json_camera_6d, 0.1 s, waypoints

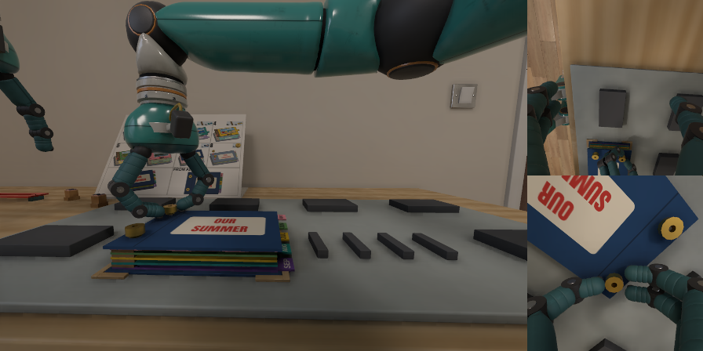R -134 55 269, 0 99 10, -73 7 -68, 19, tips 0 -19 129, 12 17 130, -12 17 130. L -354 -47 232, 0 100 10, 1 -10 100, 124, tips 0 71 146, 12 -70 147, -12 -70 146. Base. Head 1 6. Camera 121, 0 -99 -10
{"right": {"position": [-0.134, 0.055, 0.269], "rotation": [0.686, 0.073, -0.724, -0.727, 0.071, -0.683], "gripper": 0.019, "thumb": [0.000, -0.019, 0.129], "index": [0.012, 0.017, 0.130], "middle": [-0.012, 0.017, 0.130]}, "left": {"position": [-0.354, -0.047, 0.232], "rotation": [-1.000, -0.004, 0.013, 0.013, -0.096, 0.995], "gripper": 0.124, "thumb": [0.000, 0.071, 0.146], "index": [0.012, -0.070, 0.147], "middle": [-0.012, -0.070, 0.146]}, "base": [0.000, 0.000, 0.000], "head": [0.021, 0.101]}

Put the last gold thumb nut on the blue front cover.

{"right": {"position": [-0.135, 0.055, 0.268], "rotation": [0.861, 0.049, -0.506, -0.508, 0.088, -0.857], "gripper": 0.019, "thumb": [0.000, -0.019, 0.129], "index": [0.012, 0.017, 0.130], "middle": [-0.012, 0.016, 0.130]}, "left": {"position": [-0.354, -0.048, 0.231], "rotation": [-1.000, -0.004, 0.013, 0.013, -0.096, 0.995], "gripper": 0.124, "thumb": [0.000, 0.072, 0.146], "index": [0.012, -0.070, 0.146], "middle": [-0.012, -0.070, 0.146]}, "base": [0.000, 0.000, 0.000], "head": [0.023, 0.101]}
